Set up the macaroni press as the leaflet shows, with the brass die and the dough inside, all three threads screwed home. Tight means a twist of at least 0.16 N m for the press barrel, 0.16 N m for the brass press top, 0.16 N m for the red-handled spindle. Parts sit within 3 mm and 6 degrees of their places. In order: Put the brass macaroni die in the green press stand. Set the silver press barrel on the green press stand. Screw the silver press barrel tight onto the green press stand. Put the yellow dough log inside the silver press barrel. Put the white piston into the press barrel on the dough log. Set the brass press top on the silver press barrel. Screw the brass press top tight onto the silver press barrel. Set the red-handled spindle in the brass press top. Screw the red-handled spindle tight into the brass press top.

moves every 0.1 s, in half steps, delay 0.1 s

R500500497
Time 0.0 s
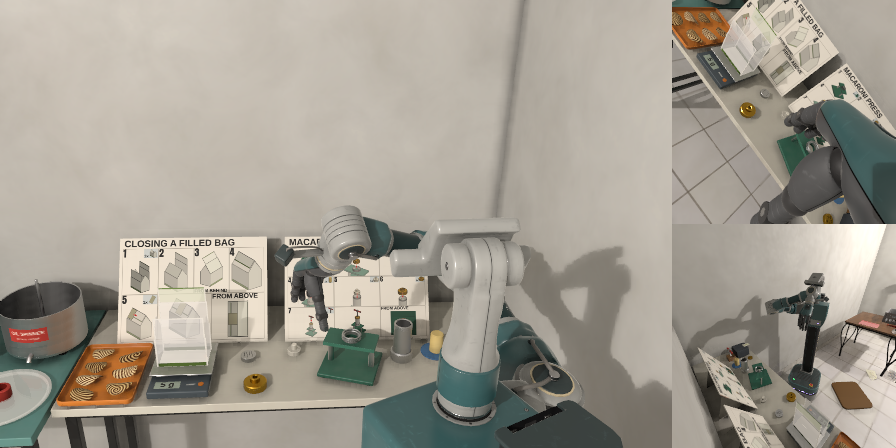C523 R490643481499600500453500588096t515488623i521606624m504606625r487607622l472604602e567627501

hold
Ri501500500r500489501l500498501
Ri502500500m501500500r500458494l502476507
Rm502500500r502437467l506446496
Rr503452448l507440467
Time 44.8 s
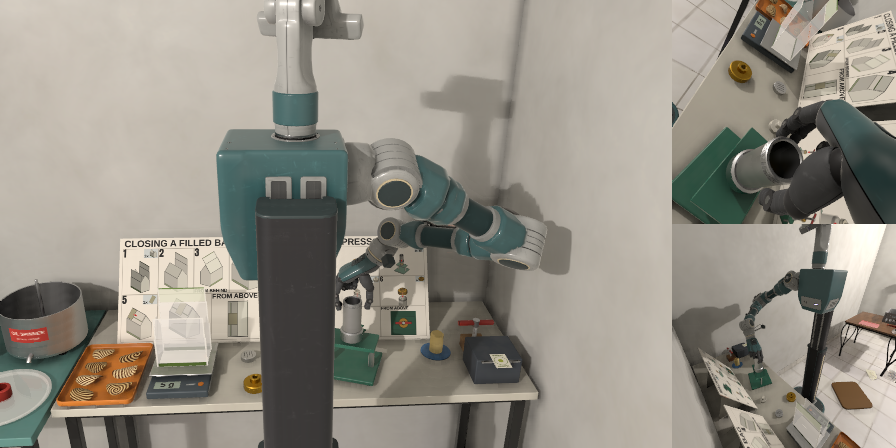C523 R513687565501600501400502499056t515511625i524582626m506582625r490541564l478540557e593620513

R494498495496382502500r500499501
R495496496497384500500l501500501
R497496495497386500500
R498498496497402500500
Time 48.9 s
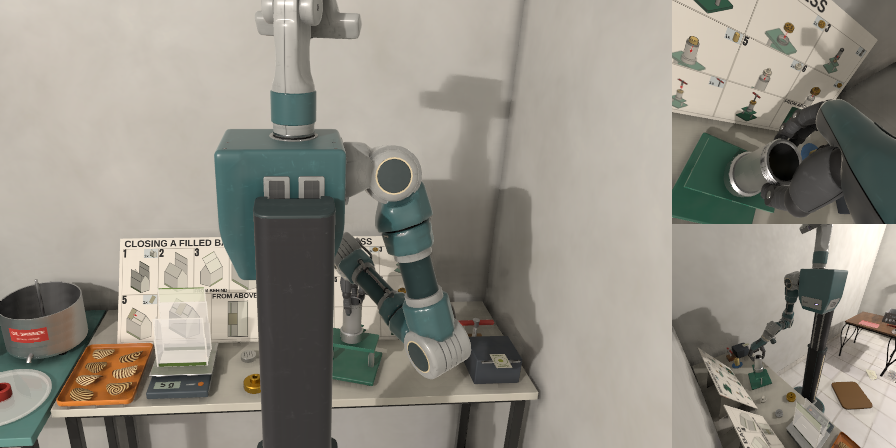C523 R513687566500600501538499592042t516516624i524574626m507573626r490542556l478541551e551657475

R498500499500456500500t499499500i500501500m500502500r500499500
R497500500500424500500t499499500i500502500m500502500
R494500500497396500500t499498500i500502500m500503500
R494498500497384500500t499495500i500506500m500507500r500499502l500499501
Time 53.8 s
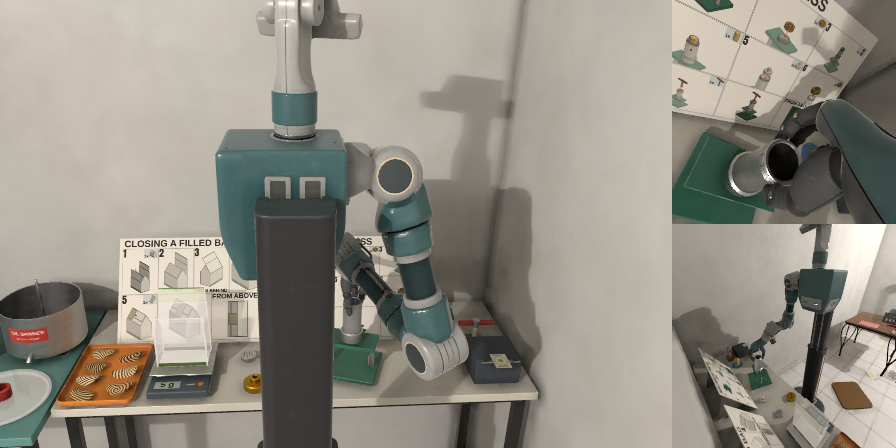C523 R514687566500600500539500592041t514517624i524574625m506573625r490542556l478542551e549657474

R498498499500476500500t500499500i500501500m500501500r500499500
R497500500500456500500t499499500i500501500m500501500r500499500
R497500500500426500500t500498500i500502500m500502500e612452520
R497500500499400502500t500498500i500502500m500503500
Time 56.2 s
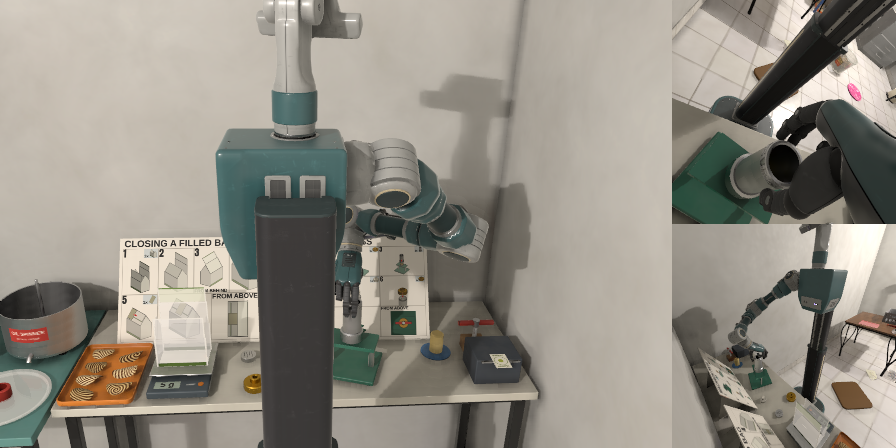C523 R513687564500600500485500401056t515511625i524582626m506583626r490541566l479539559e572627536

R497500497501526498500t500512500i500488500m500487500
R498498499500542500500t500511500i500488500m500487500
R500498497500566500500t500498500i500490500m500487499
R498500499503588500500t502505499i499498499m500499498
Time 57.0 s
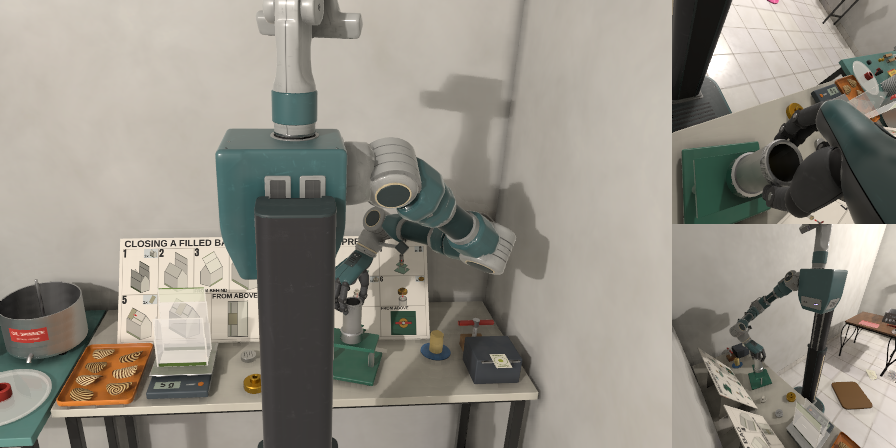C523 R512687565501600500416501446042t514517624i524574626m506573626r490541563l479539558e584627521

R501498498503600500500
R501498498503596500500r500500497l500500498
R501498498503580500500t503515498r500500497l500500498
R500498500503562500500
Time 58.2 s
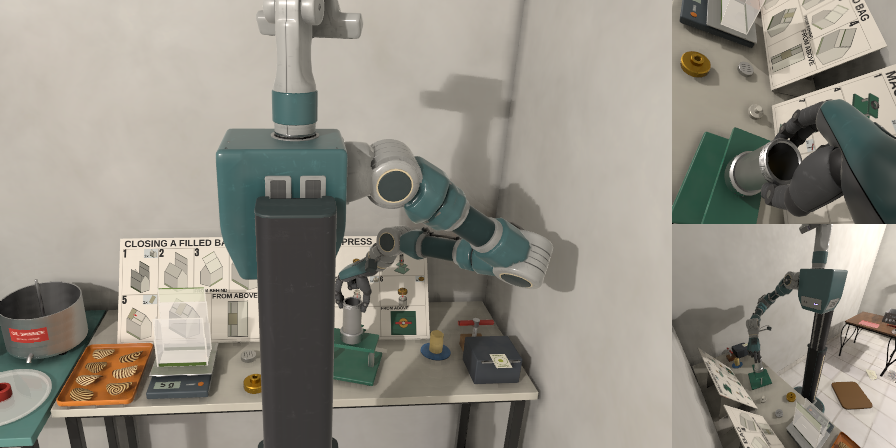C523 R513687565500600500413500549041t516517625i524574626m506573626r490542557l478541551e594624501

R498498499501538498500
R498500499501536498500
R500498497501536498500
R500498497501536498500
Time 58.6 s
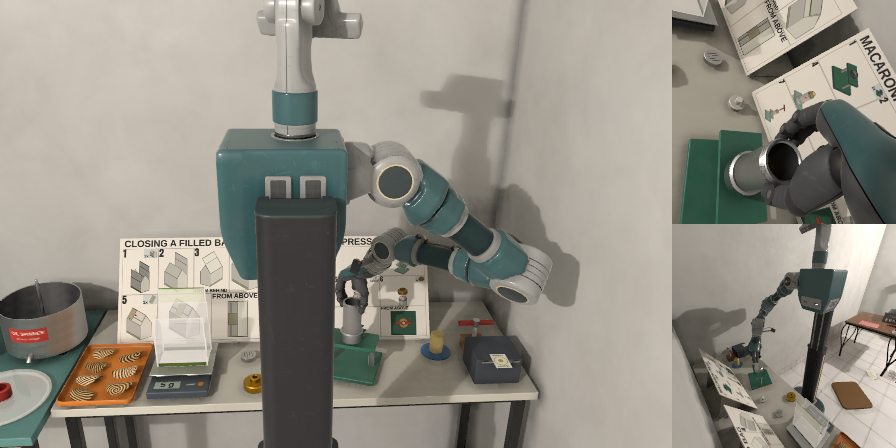C523 R513687565500600500431500572041t515517624i524574625m506572626r490543556l478542551e591629494

R498500499500536500500
R498498499500536500500e475530476
R500498497500536497500
R501498498500536497500
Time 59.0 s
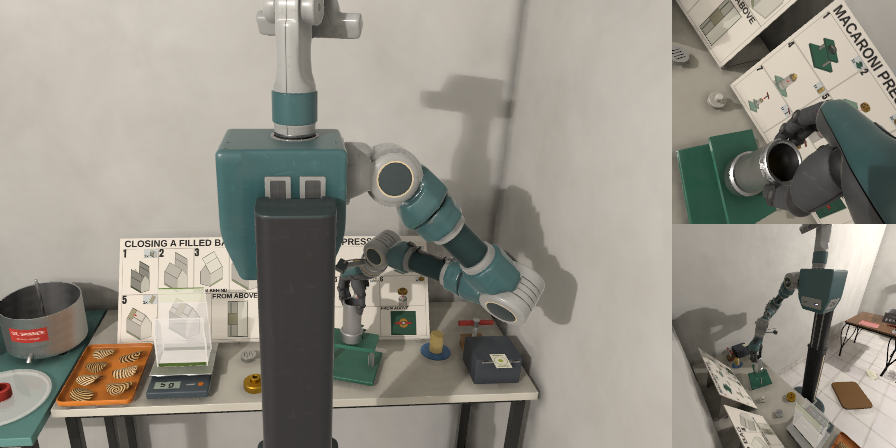C523 R513687565500600500450500586041t514517624i524573625m507573626r490543556l478542551e586636488

R501498498501536498500
R500498497501536498500
R498500499500490500500t507523495
hold
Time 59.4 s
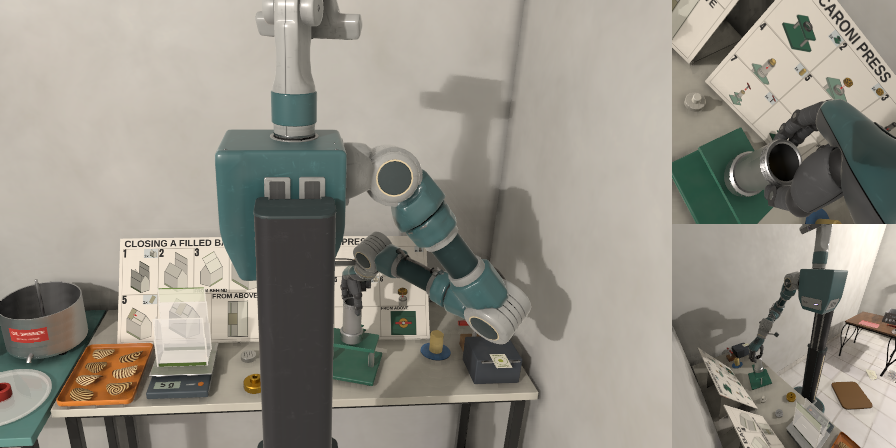C523 R513687565500600500476500597040t512518624i525573625m507573626r490543556l478542551e578643483

hold
hold
hold
R498498496500522500500
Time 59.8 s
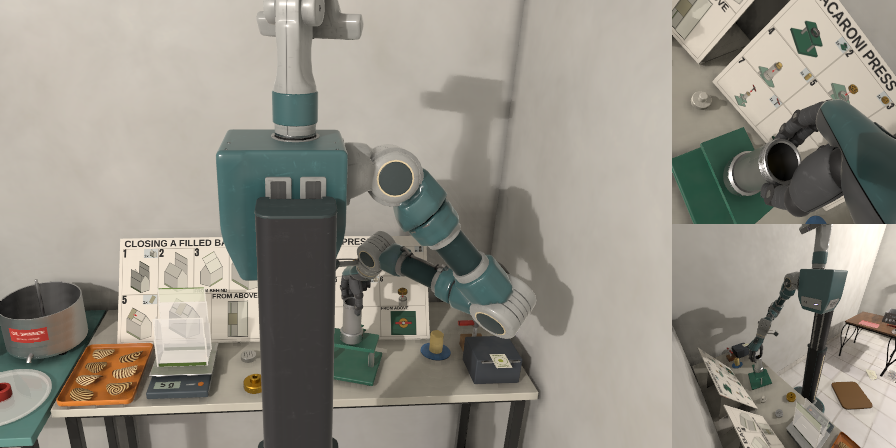C523 R513687566500600500466500594041t516517625i524573625m507572626r490543556l478542551e582640485

R498498496500542500500
R498498496500546497500
R498498496500540497500
R498500499500496500500
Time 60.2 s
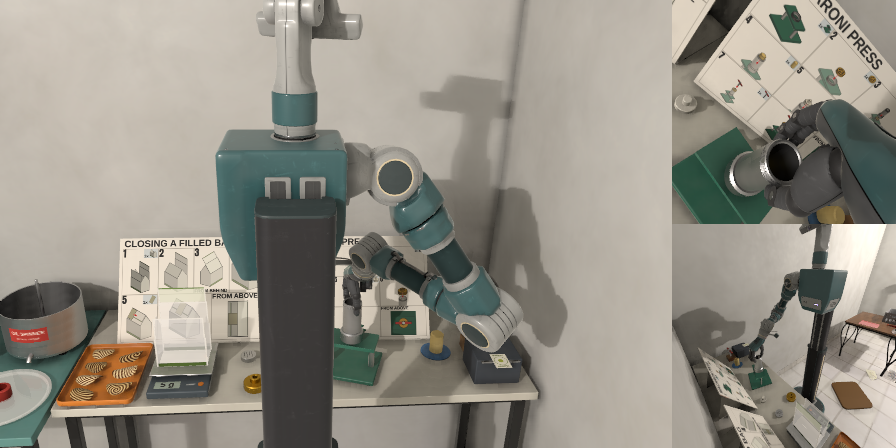C523 R513687566500600500488500599040t511518624i525573625m507573626r490543556l478542551e573646481

Rt512522495m499487495
hold
Rt508523495m499489496
hold
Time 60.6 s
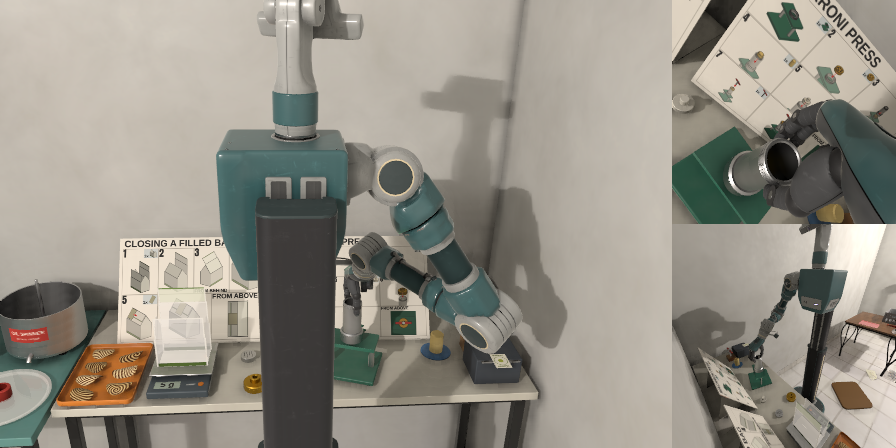C523 R513687566500600500485500599040t513517624i525573625m506571625r490543556l478542551e574646481

Rt507520496i498489498m500491497
R497498497t503508499i499495499m500496499
Rt500499500i500501500m501500500
R495496496i500501500m500501500
R495494496t501498500i500502500m500501500
R497480497t501498500i500502500m500502500
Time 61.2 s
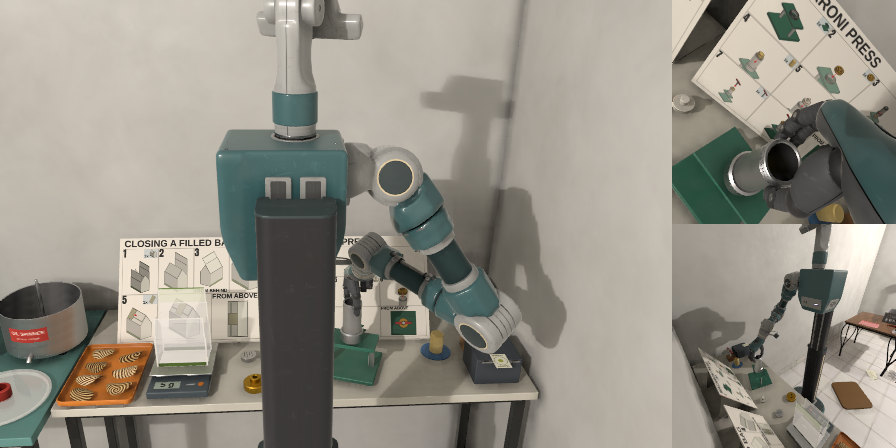C523 R513687566500600500486500599044t512515624i525575625m506573626r490543556l478542551e574646481

R498462499t501496500i500504500m500504499r500500501
R512440513500496500500t501495500i500506500m500509499r500498503l500499504
R532426530500488500500t501497500i499505500m500507500r500498506l500499503
R559460551500478500500t501499500r500500504l500498506
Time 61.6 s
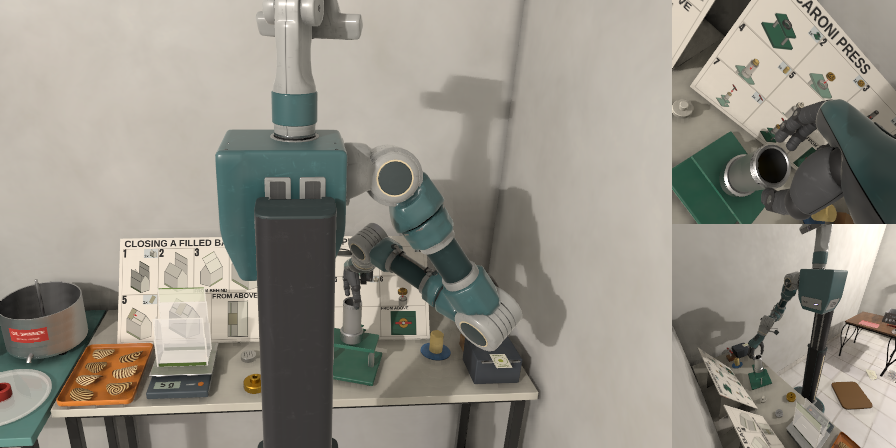C523 R514679566500600500485500599053t514512624i525579625m506579625r490542557l478541552e576645484

R581514562500472500500t501501500r500500503
R595552561499470502500m500499500r500500502l501499504
R600568552500468500500r500500502
R605574537502468501500r500500502
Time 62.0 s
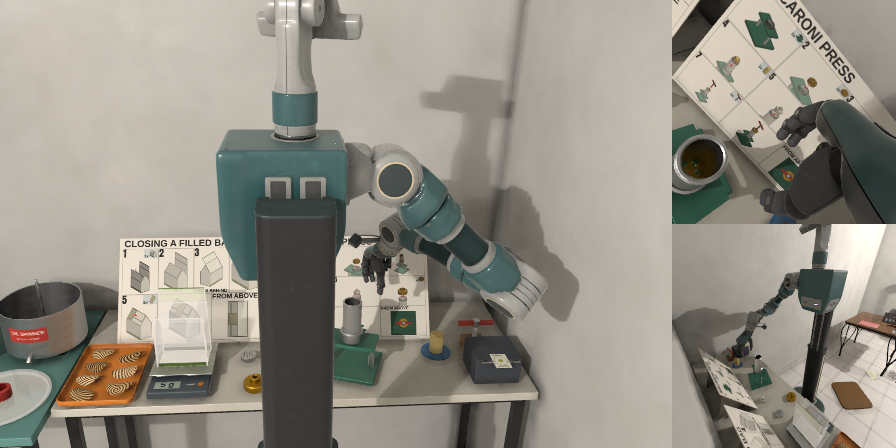C523 R530680578500600499466501594056t515511624i524582625m506583626r490541563l478539558e589632490

R608576522502468501500r500500502
R610572507502470501500
R608568500503472500500r500499501
R596566493501474498500r500499501e499500504
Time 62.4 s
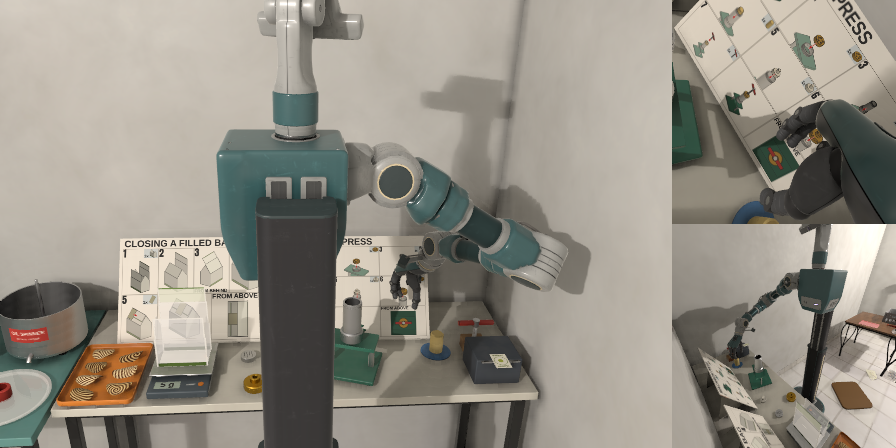C523 R549694585500600499447501585055t515511624i524582625m506582626r490541565l479539559e598620495

R581566488500478500500
R556558484500484500500
R532540490501490498500
R514522493500494500500
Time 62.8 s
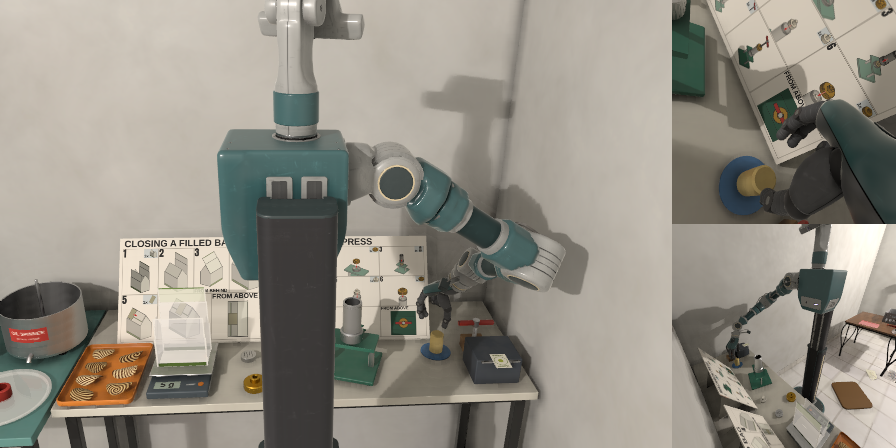C523 R570709584499600500433500574055t515511624i524582625m506582626r490540566l479539559e596623496

R503506497500498500500
hold
R497498497
Rt500501500i500499500m500499500
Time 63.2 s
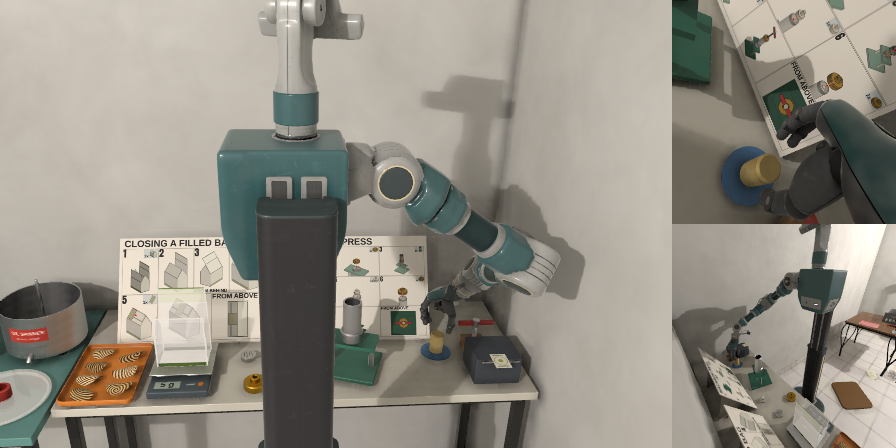C523 R572712583499600500431500572055t515511624i524582625m506582626r490540566l479539559e594625496

R497508500
R497520503501498498500t501507500i500497500m500497499
R497528503t500503500m500497500
R497528500t500504500i500497500m500497500
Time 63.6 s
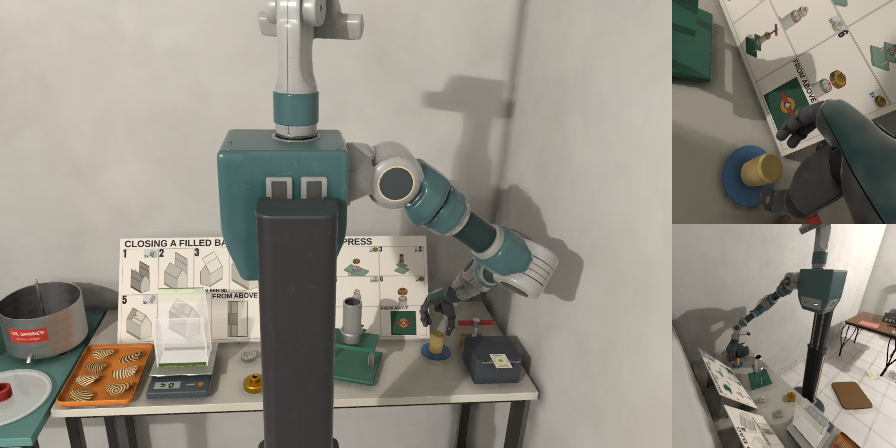C523 R572715584500600500431500572052t515514624i524581625m506581625r490540566l479539559e593626497

R498522499t500512498i499493499m500493499r500501498l500501498
R498516499t500503500i500498500m500498500r499500500l500500501
R498510499t500497500m500501500r500500501l500500501
R497504497
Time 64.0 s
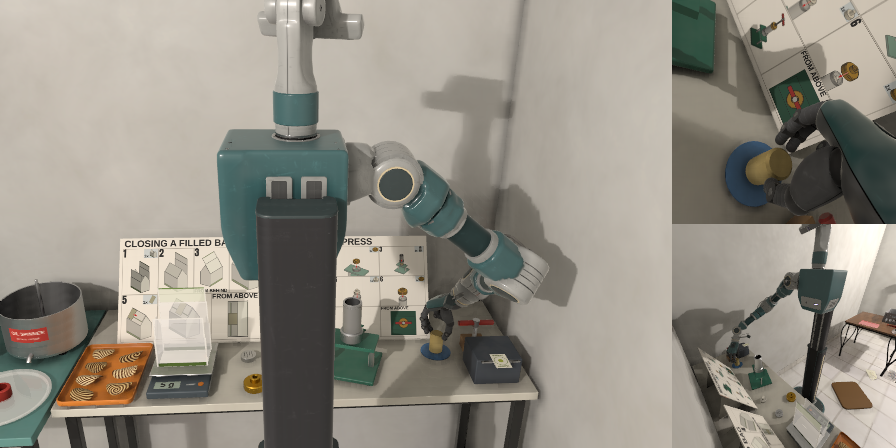C523 R572720584500600500430500572037t515522624i523575625m506575625r490541565l479539558e590630498

hold
hold
Ri500499500
Rt500505500i500495500m500495500
hold
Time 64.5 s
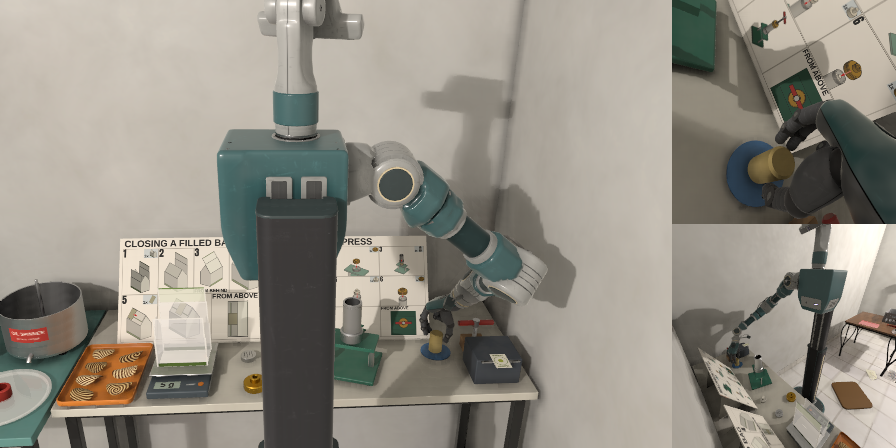C523 R572721584500600500430500572045t515517624i524576625m506577625r490540566l479539560e590631498

Ri500495500m500495500
Rt500503500i500495500m500496500
Rt500503500i500495500m500496500
Rt500503500i500495500m500496500
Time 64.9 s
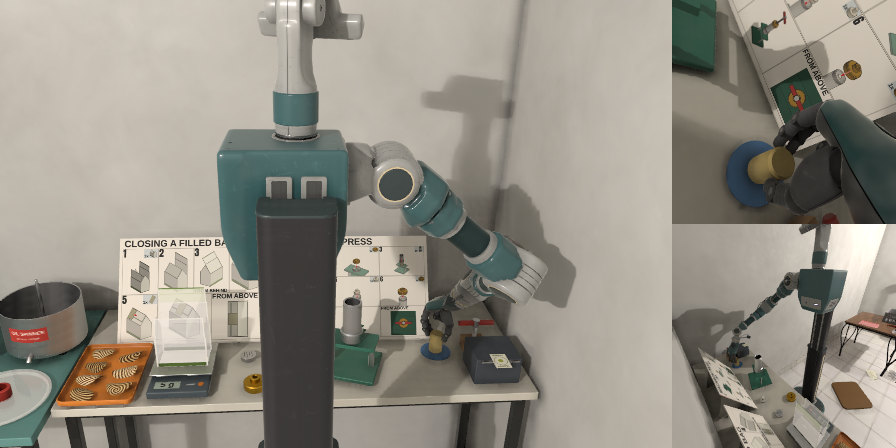C523 R572721584500600500430500572033t515522624i524570626m506571625r490540566l479539560e590631498

Rt500499500i500500499m500495500
Rt500503500i500498500m500499500
Rt501508499i499496499m500499499r500500498l500500498
Rt501511498i499495499m500498498r500500497l501500497
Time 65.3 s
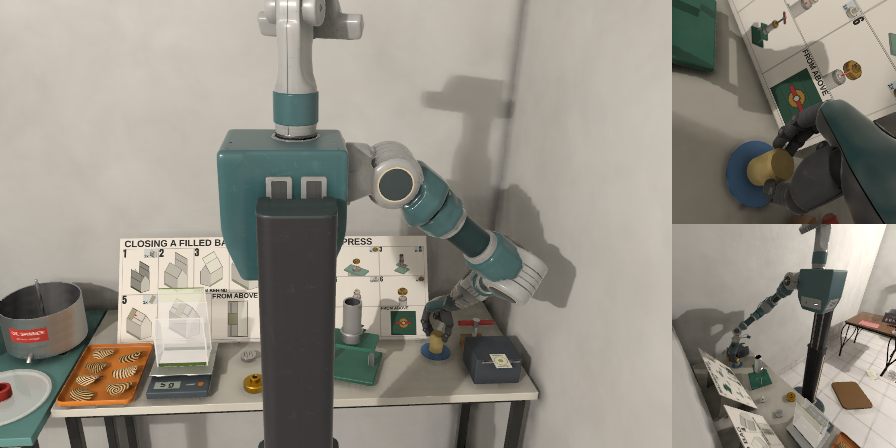C523 R572721584500600500430500572032t515521624i524568625m506568626r490540566l479539560e590631498

Rt500508499r500500497
Rt500508499i500494499m500496499r500500497l501501497
Rr500500497
Rt501509498r500500497l500500498
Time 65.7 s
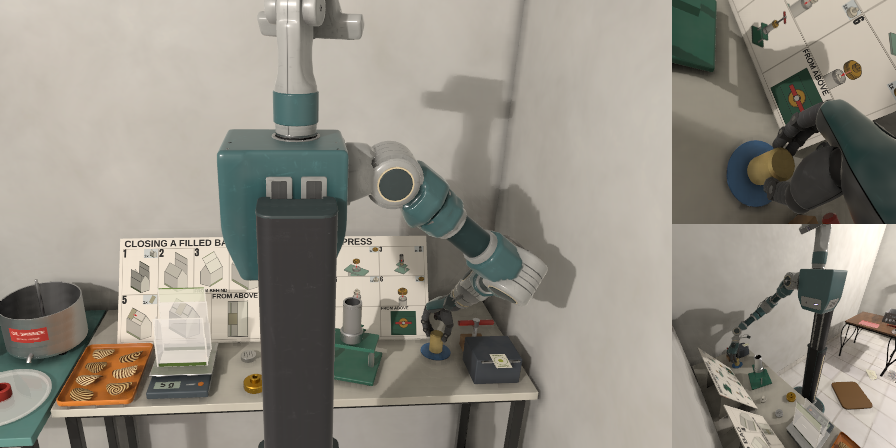C523 R572721584500600500430500572030t515523624i524567625m506569625r490540562l479540556e590631498

Ri499495499r500500497l500500498
R497488497t501510498l500500498
R496472499500498500500m500496499r500501497l500501498
R480450493500492500500i499494498l500501498
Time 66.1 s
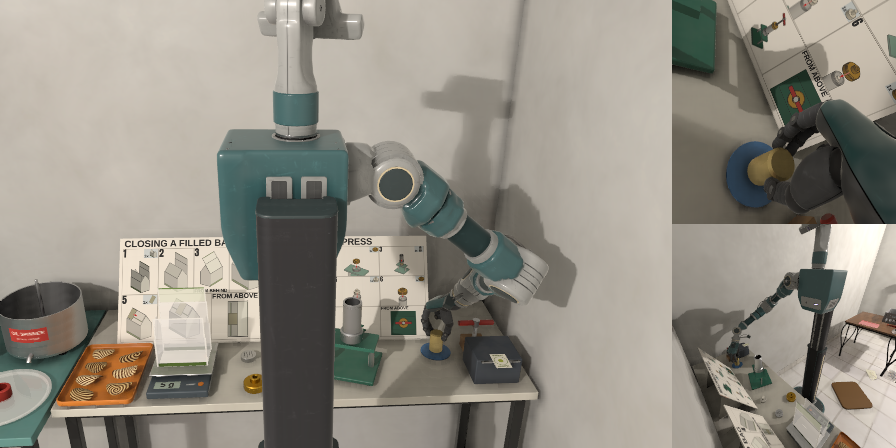C523 R572719584500600500430500572030t515523624i524567626m506569625r490540559l479540553e590630498

R456428486500482500500t501510498
R436414479500474500500t501511498m500495499r499501499l500501499
R426412476498470499500t501512498i499493499
R421414475497468500500r499501499
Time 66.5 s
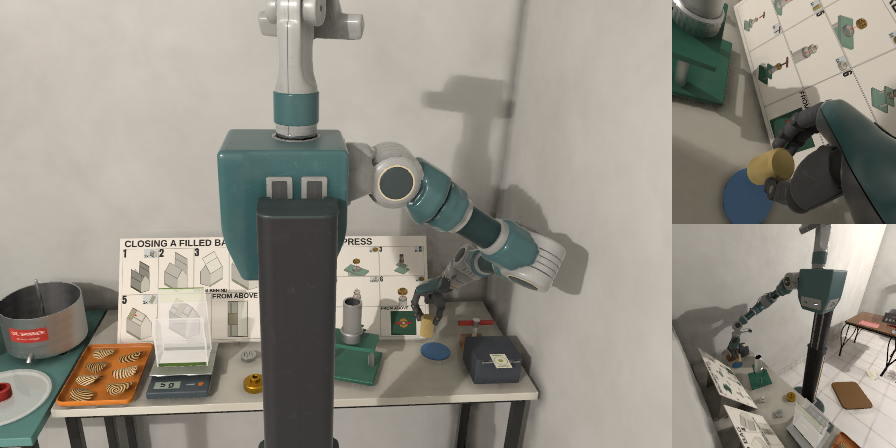C523 R562704581501600501421500561030t515523624i524567625m506568625r490542557l478541551e596622496

R420414476499468502500m500495498r500502499
R420414476499468502500
R420412476499466502500e513470519
R420412476499466502500
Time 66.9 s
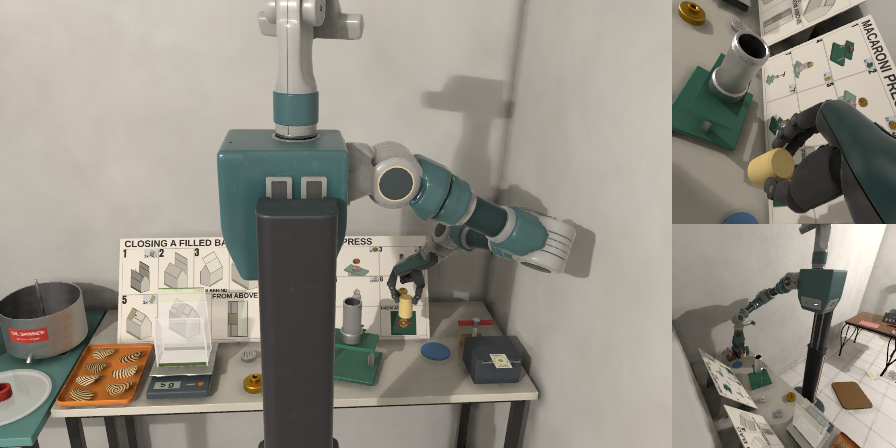C523 R546686575501600500408501540029t515523624i524567626m506568625r490543556l478542551e601613497

R421414475499468502500
R417418474499466502500
R413426473499464502500
R411452471499464502500
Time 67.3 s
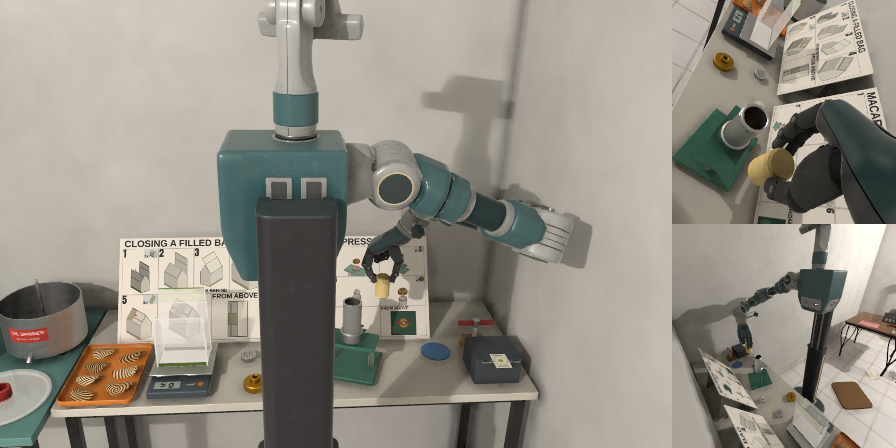C523 R529668570501600500401501516029t515523624i524567626m506568625r490543556l478542551e601611502

R414484471499466502500
R433508477499472502500
R462520486500484500500
R485518493500494500500
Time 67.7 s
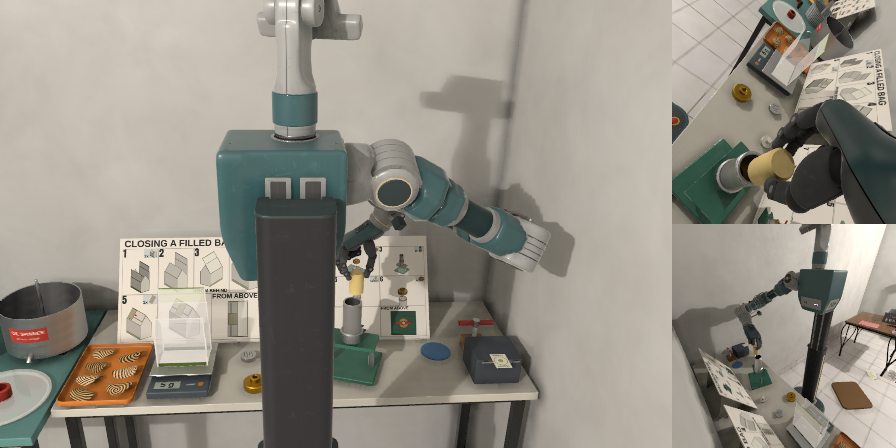C523 R514665564500600500400500493029t515523624i524567626m506568625r490543556l478542551e595620510

R495508496
hold
hold
R493512499
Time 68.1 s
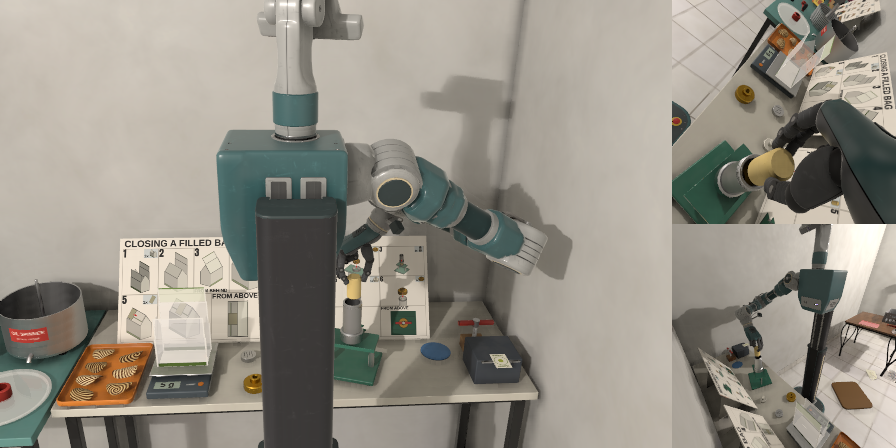C523 R513667564501600500400501492029t515523624i524567626m506568625r490543556l478542551e593621511

R493524499
R494528498
R497526497
R498526496
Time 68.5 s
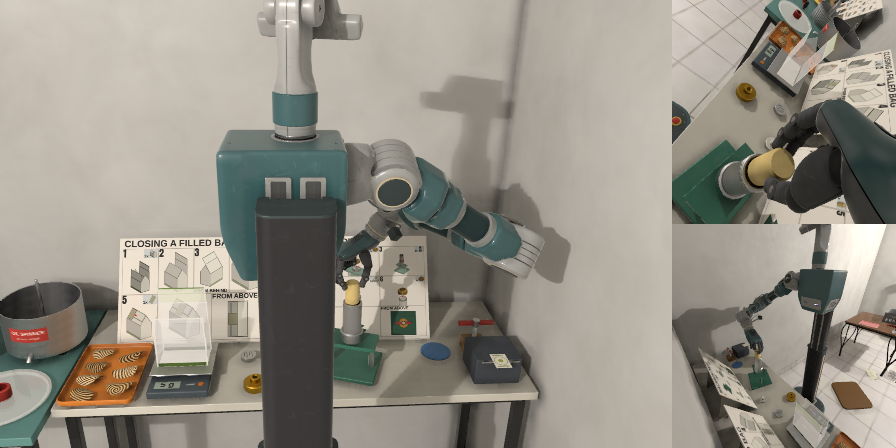C523 R512672564500600500400500492029t515523624i524567626m506568625r490543556l478542551e592623511

R498524496
R497522497t502512497
R498520499
R500518497
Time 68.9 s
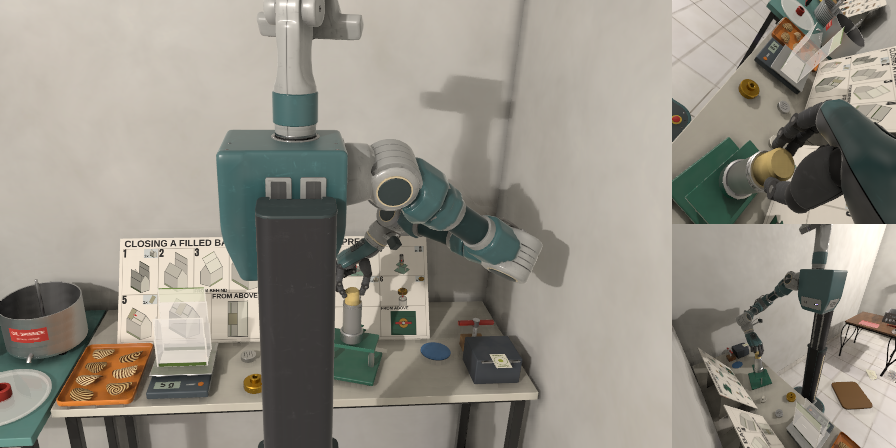C523 R512677564500600500400500492029t515523624i524567626m506568625r490543556l478542551e591625510

R500516497
R498512499
R497508497
R497504497
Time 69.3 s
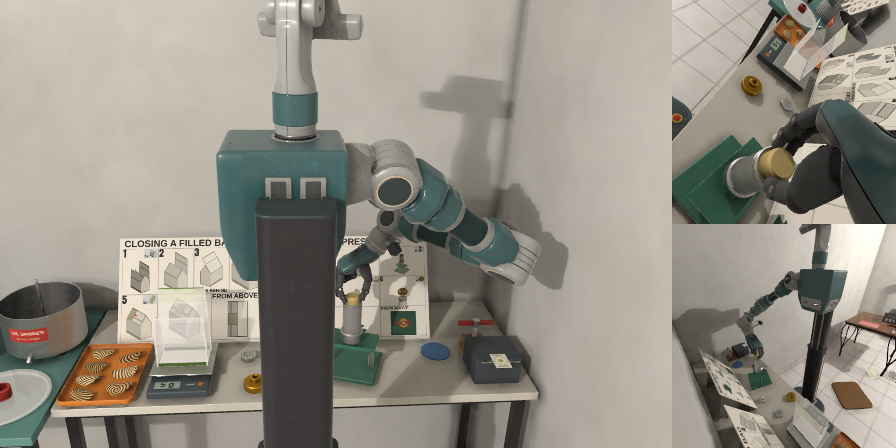C523 R512681564500600500400500492029t516523624i524567626m506568625r490543556l478542551e590626509

hold
hold
Rt501506499i499497499m500498500
R497498497t499500500i500499500m500499500
Rt500499500i500501500m500501500
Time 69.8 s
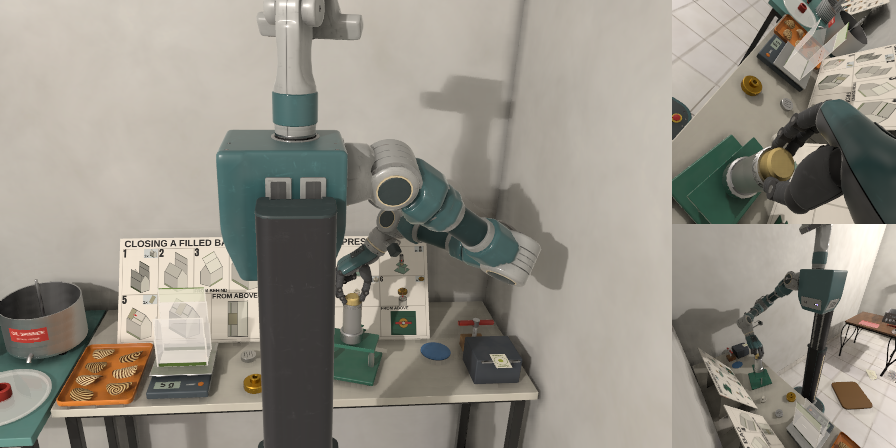C523 R512681564500600500400500492030t516523624i524567626m506568625r490543556l478542551e590626509

R497494497t500499500i500502500m500502500
R496478499t500499500i500503500m500503500
R494464500500506500500t500498500i500503500m500503500
R479464509500534500500t500494500i500509500m500507500r500498504l501498502
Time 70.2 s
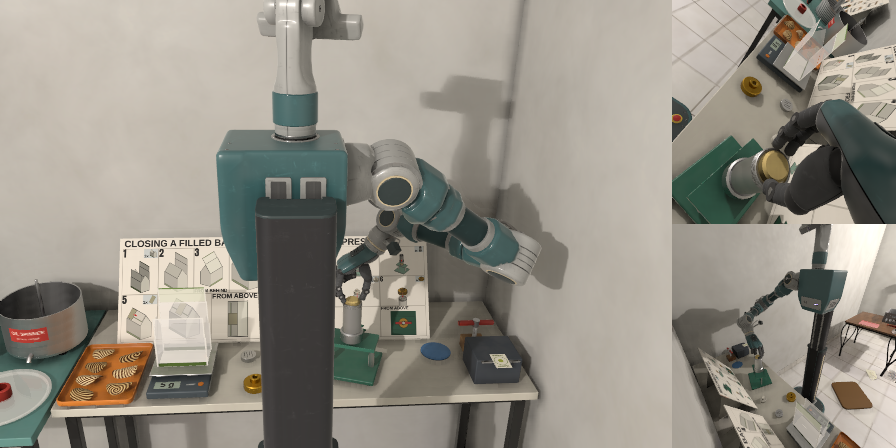C523 R512679564500600500400500492034t515521624i524569626m506570625r490543556l478542551e591626509

R462472517501564498500t500496500r500499503l501497503
R449486519501580498500i500505499r500498506l500498505
R446496520501586498500r500499504e463552479
R445502521503590500500r500500504l500499503e439574476
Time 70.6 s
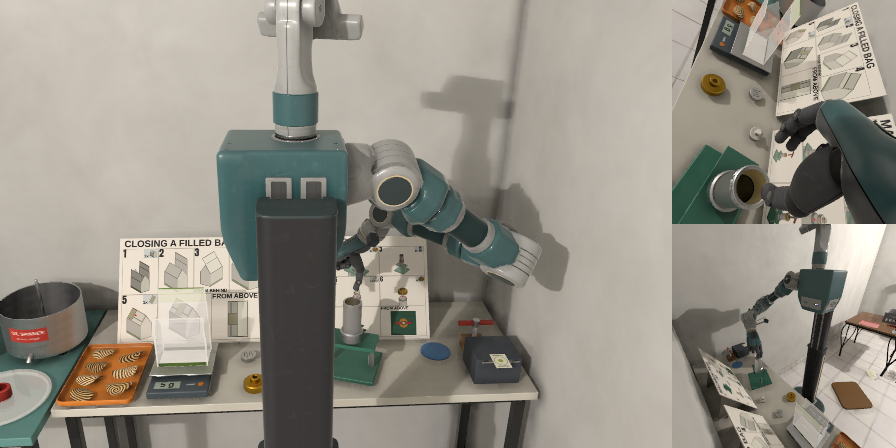C523 R506674567501600499405501531046t515516624i524578626m506577625r490542560l479539554e590628508

R445512521503590500500r500500502l501500502e414588474
R446548520501590498500r500500502l501500502
R446584520501590498500r500500502
R445606518503588497500l500500501
